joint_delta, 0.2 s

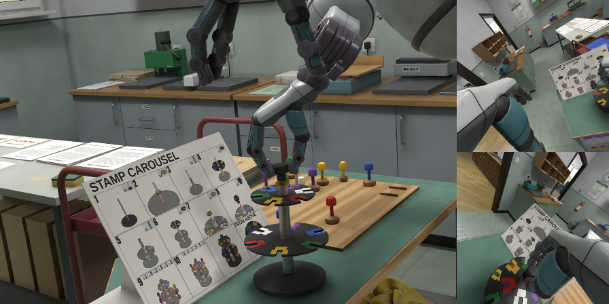R joints 128 6 -109 107 63 -68 98, 613 241 246, -1 2 -100, 97 23 -1, 23, tips 22 36 153, 34 81 154, 9 79 154. L joints 32 74 34 111 79 -103 11, 510 604 490, 0 0 -100, -100 0 0, 119, tips 21 14 152, 30 -130 154, 6 -130 154. Torso joints 498. Base. Camera 241 1377 590, 38 -89 -25, -93 -37 -10

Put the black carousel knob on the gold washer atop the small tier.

R499441505455556348692485t500510498i499495499m500496499 L501503495500502504503500 B500500500
